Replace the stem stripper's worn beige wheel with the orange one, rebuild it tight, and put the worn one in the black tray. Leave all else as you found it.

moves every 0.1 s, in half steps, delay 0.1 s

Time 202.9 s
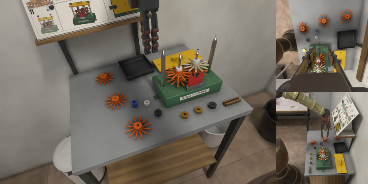C545 R503574379499600501469498595044e543449297

R617472520
R617478520499502498497
R614494519
R606514516499500498493
R586546513
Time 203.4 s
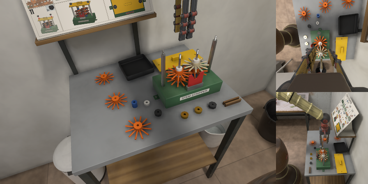C545 R532568384499600501469499595047e555445295

R564570510
R536582506501500497504
R518578502501500497515
R506574498
R501570497502500499500
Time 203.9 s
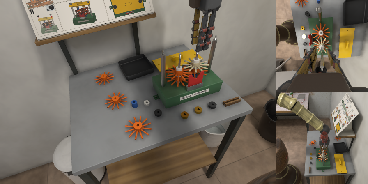C545 R546585387500600500469500595040e560451304

R502556499
R504540499503500501495
R502516499
R501504497
R501496497500500500500
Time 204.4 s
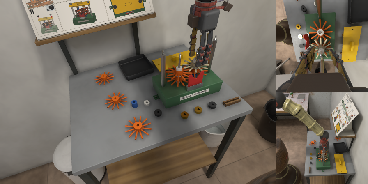C545 R546598387500600501469499595055e559457309

hold
hold
Re495498521
hold
hold
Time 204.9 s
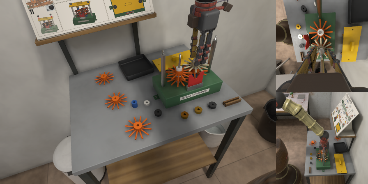C545 R546598387500600501469499595040e559457310

hold
R500498496500500500494
R500498494500500500473
hold
hold
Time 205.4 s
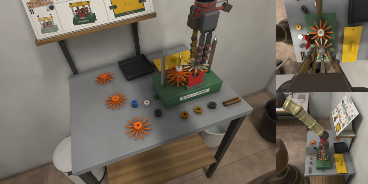C545 R546598387500600501469499595037e559456310

hold
hold
hold
hold
R501496497
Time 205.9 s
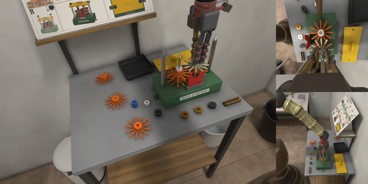C545 R546598387500600501469499595022e558456310

R501494497
R501476497
R501454497
R501440497
R502440495
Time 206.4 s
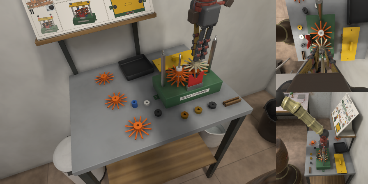C545 R546592387500600501469499595021e559454308

R502446495
R500452496
R500470496
hold
hold
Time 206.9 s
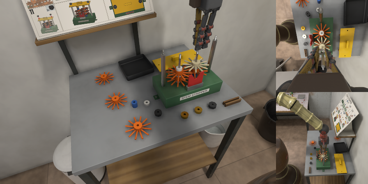C545 R546582386500600501469499595021e560449302

hold
R502496499
hold
R500486494
R495472487
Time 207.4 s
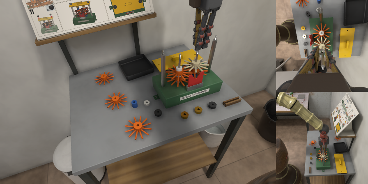C545 R546582386500600501469499595021e560449302

R486472469
R473494446
R464526428
R458550417
R458566416
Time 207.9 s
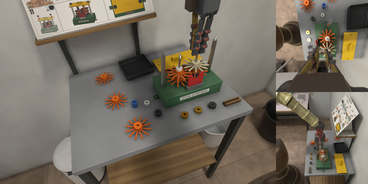C545 R539582374500600501469499595021e558445295

R460574417
R461576419
R459572419
R460572421
R461576425
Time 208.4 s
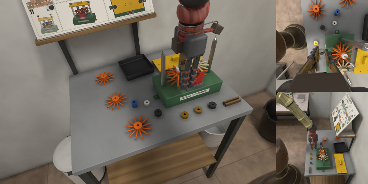C545 R528602354501600501469499595021e551448293

R466582432
R469586441
R478586453
R486578469
R496560482
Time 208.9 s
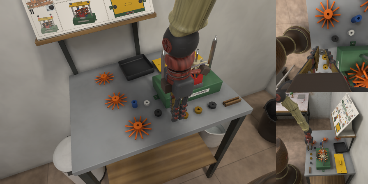C545 R519624339501600501469500595021e540458298

R500540494
R503522497
hold
hold
R502500499500500500518
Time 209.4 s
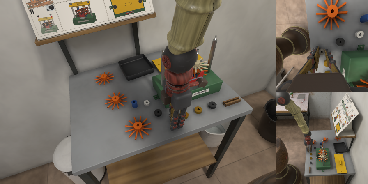C545 R519632337500600501469499595021e537464303

hold
hold
hold
hold
hold
hold
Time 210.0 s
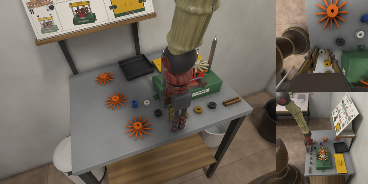C545 R519632337500600501469499595038e537465303

R502496499
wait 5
R501496502
hold
R502498499
hold
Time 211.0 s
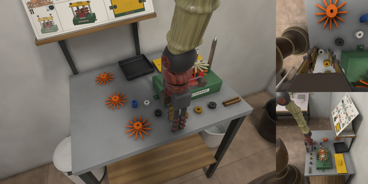C545 R519632338500600501469499595039e537465303

R504492499
R503468501
R504438505
R511412519
R522402536500502500500
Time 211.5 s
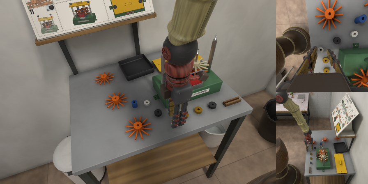C545 R519624339500600501469499595039e539460300

R529400555500512500500
R535406566498528501505
R539414571497554499500
R543420576499578498504
R546426577499590498500
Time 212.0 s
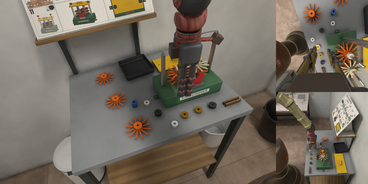C545 R527601354500600501496499600041e549449293

R548426582500592500500
R548428582500592500500
R548432582499592498500
R548444582499588498503
R547458579502582499504
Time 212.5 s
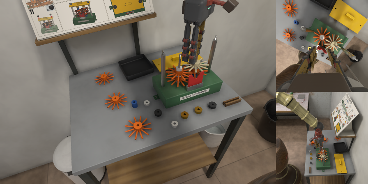C545 R540583375500600500570500571043e557446295

R537490559502568499500
R525520538500550500500
R512548515500530500500
R504562505502514499500
R500568496
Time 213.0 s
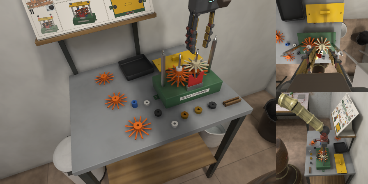C545 R547586386500600499595500532047e560450304

R500564496
R501552497
R502538499
R502518499
hold
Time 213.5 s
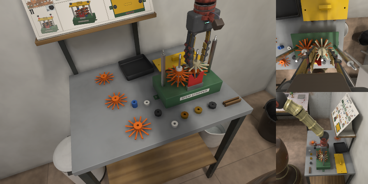C545 R547601386500600500595500531047e558457311

Re496502517
hold
hold
R502498499500500500473
hold
R501496497
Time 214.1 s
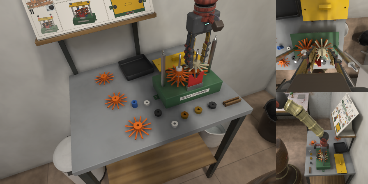C545 R547601386500600500595499531047e558457312

hold
hold
hold
hold
hold
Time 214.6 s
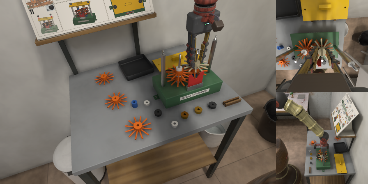C545 R547601386501600500595499531030e558457312

hold
hold
hold
hold
R501494497
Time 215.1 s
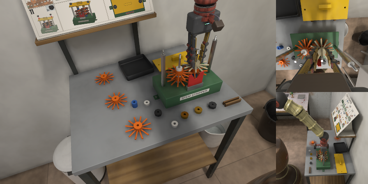C545 R547601386501600500595499531029e558457312

R502478499
R502458499
R501444497
R501442497
R501442497
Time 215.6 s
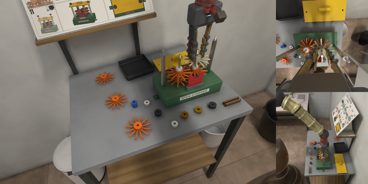C545 R547593386500600501595499531029e559454308

R499444498
R501448497
R501454497
R501468497
hold
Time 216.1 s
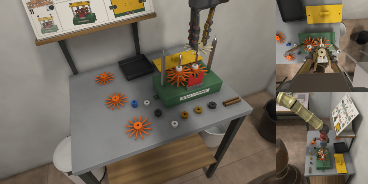C545 R547580386500600500595499531029e560448302

hold
hold
hold
R499468498
R491440499
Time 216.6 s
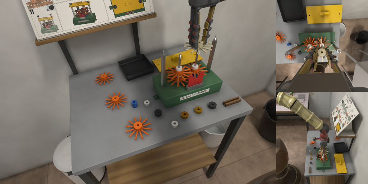C545 R547580386501600500595500531029e560448302

R471418498
R449420496
R422438497
R404464500
R392492498
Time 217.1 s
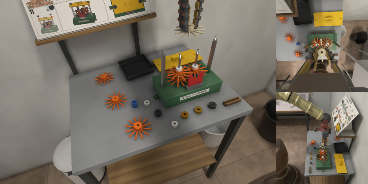C545 R534563386501600501595499531029e557443295

R390506498
R394522497
R400536495
R411554495
R422568497
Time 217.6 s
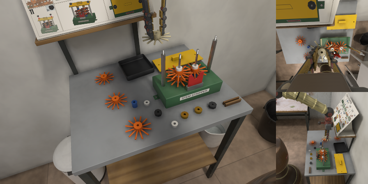C545 R506568386502600500595499531029e544448300

R435584499
R446594499
R459600498
R468600501
R477602502
